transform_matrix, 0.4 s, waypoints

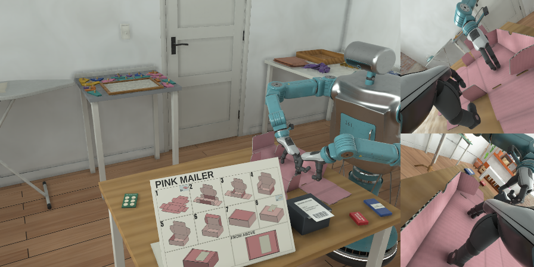R 583 -8 15, 1 2 -100, 11 99 2, 96, tips 16 -9 122, 21 106 124, 4 107 125. L 671 162 81, 5 -13 -99, -28 95 -14, 28, tips 16 -17 106, 17 -76 108, 6 -44 74. Base. Camera 1658 997 801, -47 -78 -41, -86 51 1
right matrix: -0.993 0.114 0.010 0.583 0.115 0.993 0.021 -0.008 -0.008 0.022 -1.000 0.015; gripper: 0.096; thumb: 0.016 -0.009 0.122; index: 0.021 0.106 0.124; middle: 0.004 0.107 0.125
left matrix: -0.959 -0.280 0.051 0.671 -0.284 0.950 -0.131 0.162 -0.011 -0.140 -0.990 0.081; gripper: 0.028; thumb: 0.016 -0.017 0.106; index: 0.017 -0.076 0.108; middle: 0.006 -0.044 0.074
base: 0.000 0.000 0.000

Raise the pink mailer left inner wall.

right matrix: -0.994 0.111 0.004 0.582 0.111 0.994 0.002 -0.008 -0.004 0.002 -1.000 0.006; thumb: 0.014 -0.007 0.123; middle: 0.003 0.109 0.125
left matrix: -1.000 -0.013 0.004 0.611 -0.014 0.993 -0.118 0.226 -0.002 -0.118 -0.993 0.069; index: 0.016 -0.075 0.108
